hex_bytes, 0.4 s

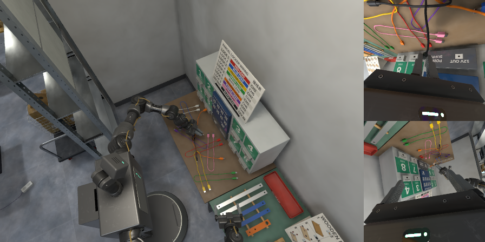R 113 1324 204, -3 57 82, -100 0 -4, 110. L -12 1509 750, 65 74 -17, 25 0 97, 11. Base. Camera 1643, -9 86 49, 100 10 0

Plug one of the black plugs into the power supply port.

8008008008008008000008029D68905BD80E56BFF5800800800
